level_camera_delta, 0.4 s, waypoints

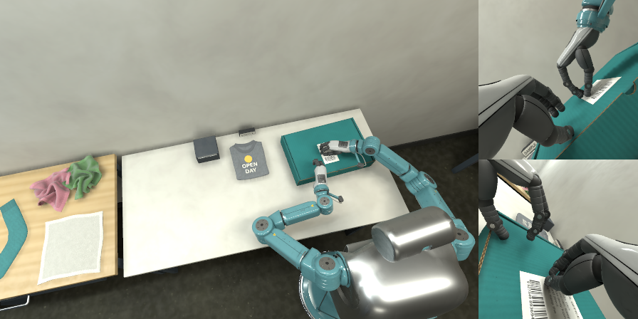R 361 1253 615, -40 91 12, -87 -41 28, 2, tips 20 40 124, 21 57 125, 4 56 125. L 311 1245 529, -3 77 64, 3 64 -76, 28, tips 16 -25 124, 21 -68 125, 4 -68 125. Base. Camera 1344, -5 90 42, 100 5 0

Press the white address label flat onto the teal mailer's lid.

R492505527500500500503t493497500i500500500m500500500 L500504500499500500510t499510502i500500500m500500500 B500500500
